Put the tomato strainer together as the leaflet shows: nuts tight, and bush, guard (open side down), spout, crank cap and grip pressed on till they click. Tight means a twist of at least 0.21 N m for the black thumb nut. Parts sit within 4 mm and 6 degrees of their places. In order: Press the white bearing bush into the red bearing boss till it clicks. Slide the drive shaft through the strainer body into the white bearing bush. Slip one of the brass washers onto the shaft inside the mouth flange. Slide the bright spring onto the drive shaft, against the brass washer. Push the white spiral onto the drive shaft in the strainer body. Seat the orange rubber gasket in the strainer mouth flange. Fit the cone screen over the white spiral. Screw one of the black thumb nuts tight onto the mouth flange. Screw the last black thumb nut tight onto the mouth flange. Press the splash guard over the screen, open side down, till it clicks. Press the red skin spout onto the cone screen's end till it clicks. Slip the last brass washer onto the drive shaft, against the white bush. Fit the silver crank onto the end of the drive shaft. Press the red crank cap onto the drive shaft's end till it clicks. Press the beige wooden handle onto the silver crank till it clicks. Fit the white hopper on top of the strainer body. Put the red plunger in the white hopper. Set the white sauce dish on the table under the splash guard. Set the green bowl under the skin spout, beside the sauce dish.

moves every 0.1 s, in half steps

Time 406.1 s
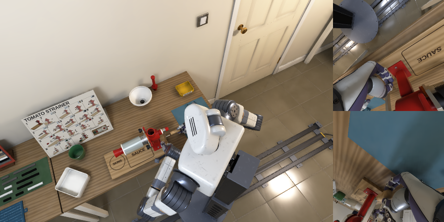C559 R496852420411500455500600500019t515528624i523563625m506563625r490542556l478542551e606797402 L468845395456532584482405527000t516458622i523446625m506445624r490460564l478461558e455808290

L483524563i501496501r500500502
L485518537498502501500m500499500
L490508516
L497502504
hold
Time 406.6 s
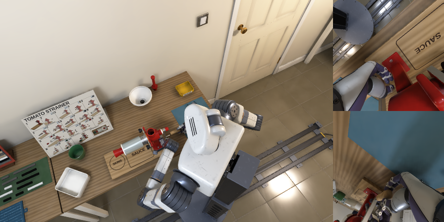C559 R496852420411500455500600500019t515528624i523563625m506563625r490542556l478542551e606797402 L466849404458534584485406530008t515465625i524442625m506442625r490460566l478461560e455807299

hold
hold
hold
L503498501
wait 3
L507502496
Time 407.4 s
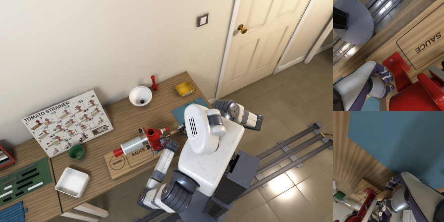C559 R496852420411500455500600500019t515528624i523563625m506563625r490542556l478542551e606797402 L466848404458534584485406530008t515465625i524442625m506442625r490460566l478461560e455807299

L515502494499500498500
hold
L506500499
hold
hold
hold
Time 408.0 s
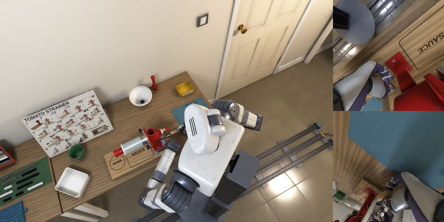C559 R496852420411500455500600500019t515528624i523563625m506563625r490542556l478542551e606797402 L468849403458535584484406531008t515465625i524442625m506442625r490460566l478461560e456808299

R501500497t500521493i499490497r500501500
R503498492502502499500
R503498487501502497500
R500498487501502497500
R495500491
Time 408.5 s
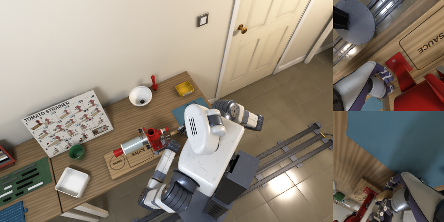C559 R496852418410501456501600500019t513529624i524562625m506563625r490543556l478542551e607796401 L468849403458535584484406531008t515465625i524442625m506442625r490460566l478461560e456808299

R492500493
R491500496
R494500497t503520493
R495500498
R494500497
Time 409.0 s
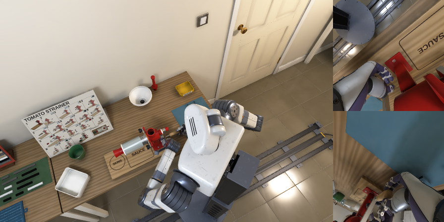C559 R494852417410501456501600501019t514529624i524562625m506563625r490543556l478542551e606797401 L468849403458535584484406531008t515465625i524442625m506442625r490460566l478461560e456808299

R491500496
R490500494
R488500495
R488500495
R488500495
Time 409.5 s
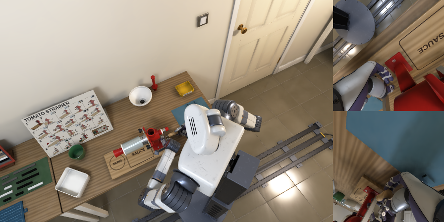C559 R492852415410501456501600501019t514529624i524562625m506563625r490543556l478542551e605798400 L468849403458535584484406531008t515465625i524442625m506442625r490460566l478461560e456808299

R488500495
R488502495
R488502495
R490500494
R490498494
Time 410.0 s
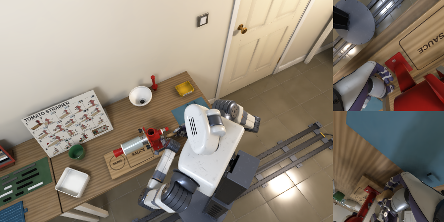C559 R489853414410501456501600501019t514529624i524562625m506563625r490543556l478542551e603799400 L468849403458535584484406531008t515465625i524442625m506442625r490460566l478461560e456807299

R491498496
R492500497
hold
hold
Rt503520494
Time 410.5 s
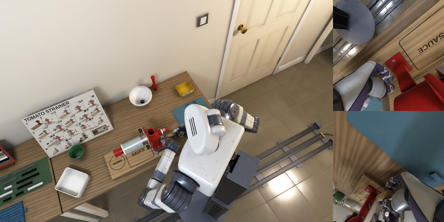C559 R488852413410501456501600501019t514529624i524562625m506563625r490543556l478542551e602800400 L468849403458535584484406531008t515465625i524442625m506442625r490460566l478461560e456807299

hold
hold
R497500499
R495500498
R492500497
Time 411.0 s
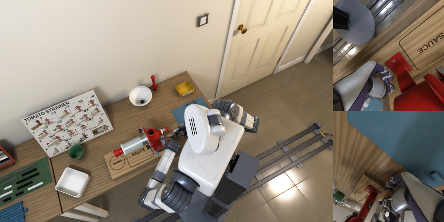C559 R487852413410501456501600501019t515529624i524562625m506563625r490543556l478542551e602800400 L468849403458535584484406531008t515465625i524442625m507442625r490460566l478461560e455807299

R492500497
R492500497
Lm499500500
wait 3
Rt502513497i499494498m500493497 L503500501
R497500499t500502500i500499500m500499500 L501500502
Rt500498500i500502500m500502500
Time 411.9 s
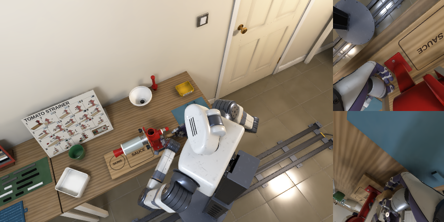C559 R487853413410501456501600500021t514527624i524563626m506564626r490543556l478542551e601801400 L468849403458535584485406531008t515465625i524442625m506442625r490460566l478461560e455807299

R501498502t500497500i500504500m500504500 L500500500
R517496516505498497500t500493500i500509500m500509500r500499501l500499501 L495500498
R536494535514496493500t501487500i500514500m500513500r500500503l501498504 L493500490
R528484560533488485500t501491500m500510500r500499504l500499503 L501490470e501504470
R506474573552480478500i499506500r500497505l501498505 L513482446503494496500m501500500
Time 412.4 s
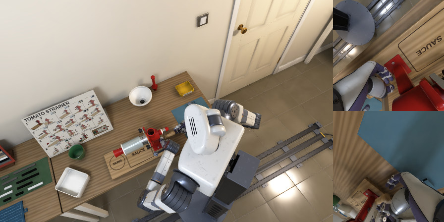C559 R491851421413514452507599515047t515515624i524578625m506577625r490542560l478541554e604797405 L468848400458535584484406531008t515465625i524442625m506442625r490460566l478461560e455807296

R482466579563474474500r500498506l500500503 L503474419507478483500
R472468573568474474500t500501500l500500503 L482474404511460469500
R462466569568474474500t500501500r500501503l500500502 L462476400516446460500
R453464567569474476500r500500502 L451482408519440459500
R443464563568472479500 L443480419523440457500
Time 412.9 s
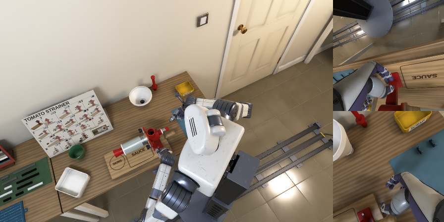C559 R484844439432558455517571568047t515516624i523578626m506578625r490540566l478540558e595796423 L460842377439540568451413507008t515465625i524442625m507442625r490460566l478461560e457807274

R434466559567470481500l501500501 L438476424524440459500
R419464553566466484500 L430468426526440459500e511470404
R410464544563464488500l500499501 L426464430530442462500e511464409
R403464539563462492500l500499501 L419454434533442463500e507456409
R403466534563458497500 L412442435536442466500
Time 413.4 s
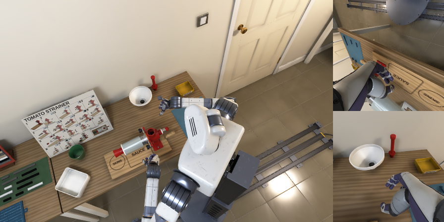C559 R464837452450584478496523597047t515516624i523578626m506578625r490540566l479539560e574798435 L442833359426550545433439458008t515465625i524442625m507442625r490460566l478461560e459799251

R414470529563456499500 L407434438540442468500
R427474529561456500500 L404430437541442470500
R449474528562458502500 L404426437541442470500
R468474530563458504500 L403420435541442470500e513444435
R486476530564458503500 L401416434543444469500e515446443
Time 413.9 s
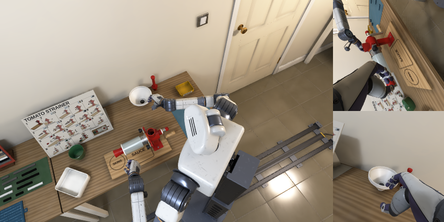C559 R450830460453588508461472587047t515516624i523578626m506578625r490540566l479539560e565796440 L418815342424559526454478414008t515465625i524442625m507442625r490460566l478461560e459784232

R496480531564460503500 L400414432542444467500e515450451
R504484534564462503500 L402418427539446466500e515452459
R508490537563462504500 L405422421539446462500
R504506534551468503500 L414428416538448460500
R499522528538478500500e508504494 L423430416536450457500e524478476
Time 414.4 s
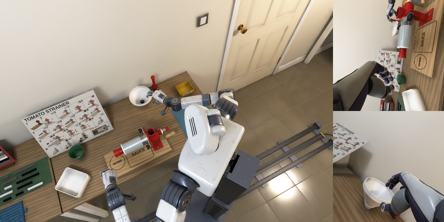C559 R450827470446577534440436548047t515516624i523578626m506578625r490540566l479539560e573791443 L396796323437576517497519402008t515465625i524442625m507442625r490460566l478461560e463771221

R495522516521488501500 L430438417537450454500
L440452423537452454500
R499502503 L453466439535450455500
L465474455534450453500
L478484475533448454500
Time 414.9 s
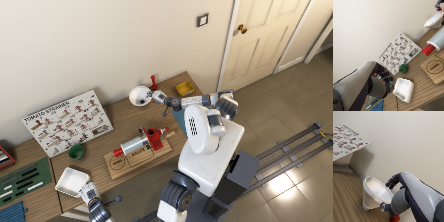C559 R450829471444574537438433542047t515516624i523578626m506578625r490540566l479539560e573792443 L385787308464591522547538420008t515465625i524442625m507442625r490460566l478461560e467774221

L486492487531452459500
L494498497520466474500
hold
hold
hold
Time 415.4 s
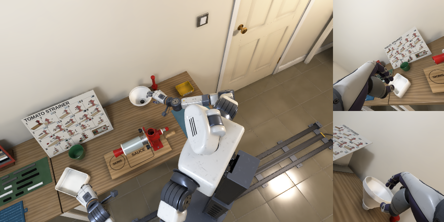C559 R450830471444574537439433542047t515516624i523578626m506578625r490540566l479539560e573792443 L384787307473593526567537436008t515465625i524442625m507442625r490460566l478461560e467778224

R491520505502500499500
R481540512
R476552515
R477550516501500502500
R483542511
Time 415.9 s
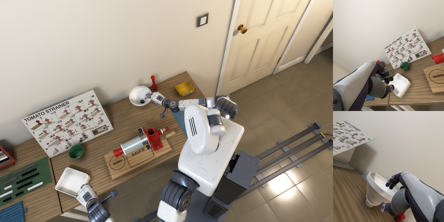C559 R445839474444574538439433541047t515516624i523578626m506578625r490540566l479539560e567797438 L384787307473593526567537436008t515465625i524442625m507442625r490460566l478461560e467778224

R488532508
R493520504
R496510502e492502502
Re498496505
R500502500
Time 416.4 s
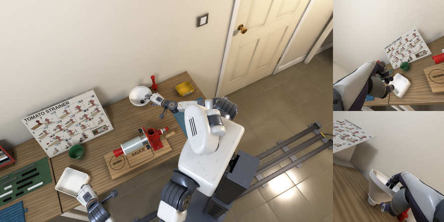C559 R444843475444574538439433541047t515516624i523578626m506578625r490540566l479539560e564800436 L384787307473593526567537436008t515465625i524442625m507442625r490460566l478461560e467778224

hold
Rt500505500i500495500m500495500
hold
Ri500495500m500495500
Rt500503500i500494500m500495500
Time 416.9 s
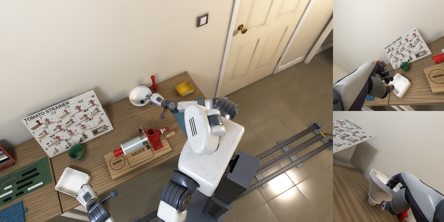C559 R444843475444574538439433541037t515521624i523573626m506573625r490540566l479539560e564800436 L384787307473593526567537436008t515465625i524442625m507442625r490460566l478461560e467778224

Rt500503500i500494500m500495500
Rt500503500i500494500m500495500
Rt500504500i500494500m500495500
Ri500494500m500495500
Rt500504500i500494500m500495500
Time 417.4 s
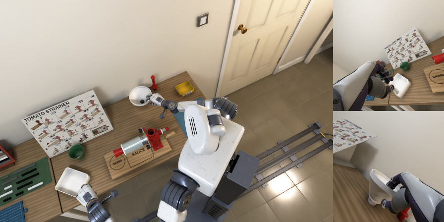C559 R444843475444574538439433541023t515525624i523563626m506564626r490540566l479539560e564800436 L384787307473593526567537436008t515465625i524442625m507442625r490460566l478461560e467778224

Rt500504500i500494500m500494500
Rt500504500i500494500m500494500
Rt500504500i500494500m500494500
Rt500504500i500494500m500494500
Rt499504500i500494499m500494499
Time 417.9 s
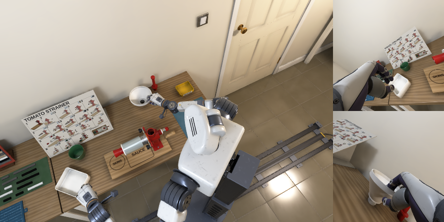C559 R444843475444574538439433541008t516531624i524554626m506555626r490540566l479539560e564800436 L384787307473593526567537436008t515465625i524442625m507442625r490460566l478461560e467778224

Rt499505500m500494499
Rt500505500m500496500
Rt500505500i500499500
Rt501505498i499498499m500499499
Rt501514495i498493497m499495496r500500498l500501498
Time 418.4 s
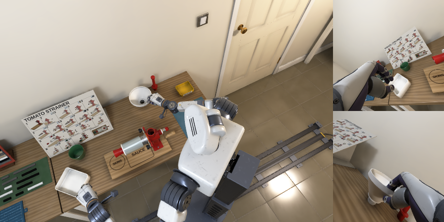C559 R444843475444574538439433541000t515536624i523550625m506551625r490540566l479539560e564800436 L384787307473593526567537436008t515465625i524442625m507442625r490460566l478461560e467778224

Rt503523491i497488495m499490494r500500497l501500497
Rt503524490i497489495m499489494r500500497l501500497
Rt503524489i497489495m498489494r500500497l501501497
Rt503524489m497489494r500500497l501500498
Ri497490496r500500497l500500498
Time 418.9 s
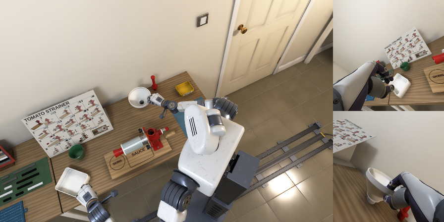C559 R444843475444574538439433541000t514538623i524548624m507550624r490540561l479540555e564800436 L384787307473593526567537436008t515465625i524442625m507442625r490460566l478461560e467778224

R500498500r500500497l500500498
hold
R500482500t505525489r500501497l500501498
R499456498
R498418492502498499500
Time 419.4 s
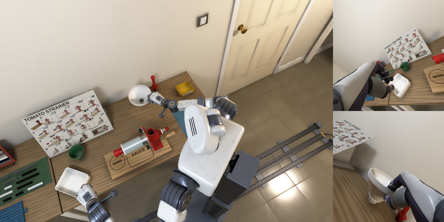C559 R444838475444574538439433541000t514537624i522548625m505549624r490541558l479541552e565798437 L384787307473593526567537436008t515465625i524442625m507442625r490460566l478461560e467778224

R499386480501494497500r499501499l500501499e522438565
R498364470502490495500e520420578
R498360461503488492500e512414575
R499360455502486490500r500501499l500501499e505414567
R501360454502484490500e503412559
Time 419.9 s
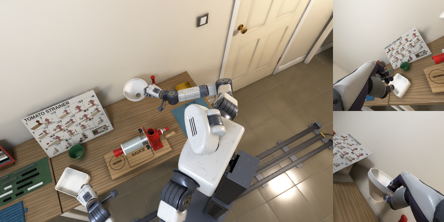C559 R443805466446577534431436535000t514537624i522548625m505549624r490542556l478542551e569780454 L384787307473593526567537436008t515465625i524442625m507442625r490460566l478461560e467778224

R501358454502482490500
R499358454502480490500
R495360451499478489500
R492364450499474489500
R485378454498472492500
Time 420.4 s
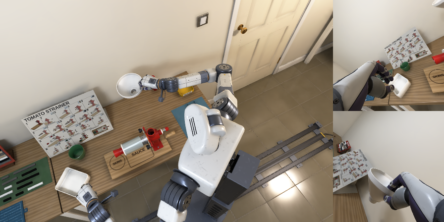C559 R443772454448582525421443520000t514537624i522548625m505549624r490542556l478542551e566761465 L384787307473593526567537436008t515465625i524442625m507442625r490460566l478461560e467778224

R478392457495468494500
R470412459493464495500
R466438464491460496500
R469466466490456498500
R478488471488456502500
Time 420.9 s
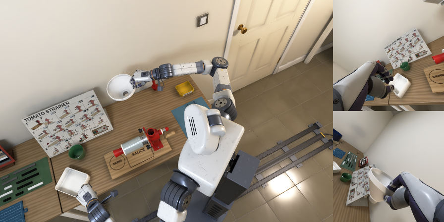C559 R435756444447585502415447496000t514537624i522548625m505549624r490542556l478542551e558751468 L384787307473593526567537436008t515465625i524442625m507442625r490460566l478461560e467778224

R494508471488458502500
R510522468490460503500
R527530461493462504500
R541538454494464505500
R554540447496466505500t504525490i498489495m500490495r500501500e546508494
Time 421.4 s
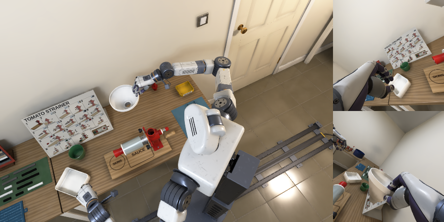C559 R440762434448583479422444473000t514537624i522548625m505549624r490542556l478542551e562750468 L384787307473593526567537436008t515465625i524442625m507442625r490460566l478461560e467778224

R566544441497466504500e552510491
R577548436498466505500e554510488
R587556433498466505500e562510484
R589560434500468504500t505527488i495492496
R587560437500470504500
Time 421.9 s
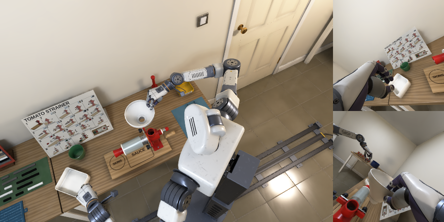C559 R460775418452581465434441454000t513536624i522547624m502548624r490543556l478542551e576752465 L384787307473593526567537436008t515465625i524442625m507442625r490460566l478461560e467778224

R570560448500476504500
R545558465499484503500i498489495
R522546482500490500500
R508524494
hold
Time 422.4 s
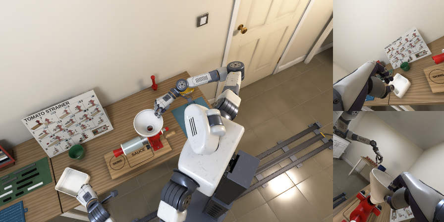C559 R468785411455580461440440447000t512537624i520548625m502548624r490543556l478542551e582755462 L384787307473593526567537436008t515465625i524442625m507442625r490460566l478461560e467778224

hold
hold
hold
R499502498495500498500t504525489i500488494m503490494
R496504497491500496500
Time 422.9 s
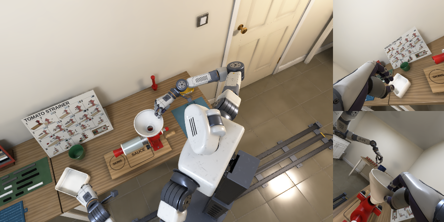C559 R469785411456580459439440448000t513536624i524547624m502548624r490543556l478542551e582755462 L384787307473593526567537436008t515465625i524442625m507442625r490460566l478461560e467778224

R498506496493500495500
R499506498496500497500i495492496
R499504498
R499502498
hold
hold
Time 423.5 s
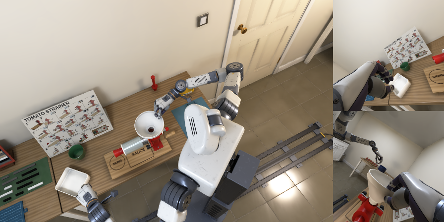C559 R468787411457580457438440450000t512536624i523547624m503549624r490543556l478542551e581757462 L384787307473593526567537436008t515465625i524442625m507442625r490460566l478461560e467778224

hold
R497500504496500500500
R494502505493500499500t505527489i497490495
R491504509490500498500
R492506506
R497506504496500500500
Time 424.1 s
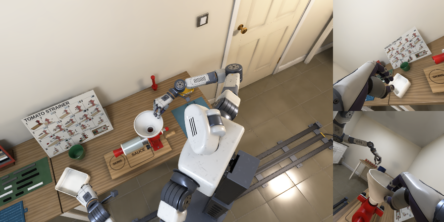C559 R467787412458578454437438453000t512536624i523546624m503549624r490543556l478542551e580759462 L384787307473593526567537436008t515465625i524442625m507442625r490460566l478461560e467778224

R500506500
R500504500
R500504500
R500506500
R500508500t506527488i496489494m502489493
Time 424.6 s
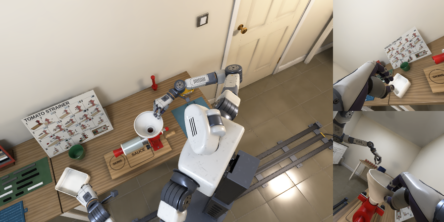C559 R467789412458578453438438453000t512536624i523546624m503549624r490543556l478542551e580760461 L384787307473593526567537436008t515465625i524442625m507442625r490460566l478461560e467778224

R500508500
R501510502m501490494
R501510502i497489495m499494497
R501512502e498498501
R500514500e498500501
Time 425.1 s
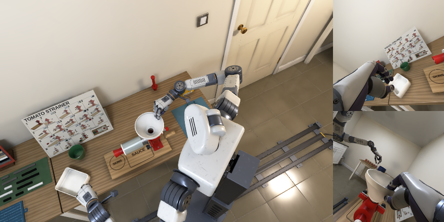C559 R467791412458577453438437453000t512538623i524547624m507549625r490543556l478542551e580761461 L384787307473593526567537436008t515465625i524442625m507442625r490460566l478461560e467778224

R500514500
R499514498t507525489i495488494m499491495
R501510497
R500498500
R500496496t507526489m497494497
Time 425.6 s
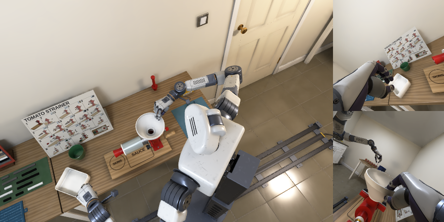C559 R467794413458577453437438453000t513538623i524546624m508549624r490543556l478542551e580762461 L384787308473593526567537436008t515465625i524442625m507442625r490460566l478461560e467778224

hold
R501498497
Rt508526489m499490495
hold
hold
